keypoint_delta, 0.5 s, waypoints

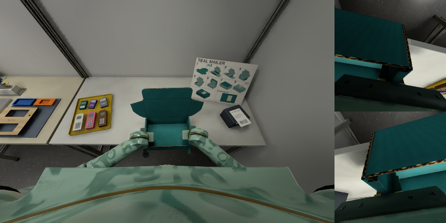R 133 660 274, -1 87 49, -100 1 -3, 10. L -127 661 260, -3 88 48, -100 -3 -1, 9. Base. Head 0 57. Camera 1548, 0 84 54, 100 0 0

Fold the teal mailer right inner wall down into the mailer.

R456500526498500500507501501 L455499529503501501494501500 B500500500
